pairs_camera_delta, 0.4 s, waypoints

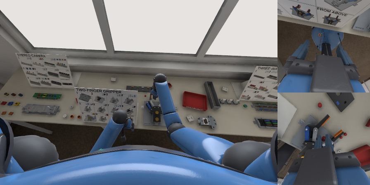R 131 36 895, 0 52 86, 64 -66 40, 14. L -92 239 760, 0 52 86, 100 6 -4, 94. Base. Camera 886, 0 -51 -86

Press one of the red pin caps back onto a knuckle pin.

R: position x=-51 y=+22 z=-5 rotation rx=+0.2 ry=-14.5 rz=-24.6 grip=-4 | L: position x=+0 y=+0 z=+0 | base forward=+0 left=+0 turn_left=+0.0
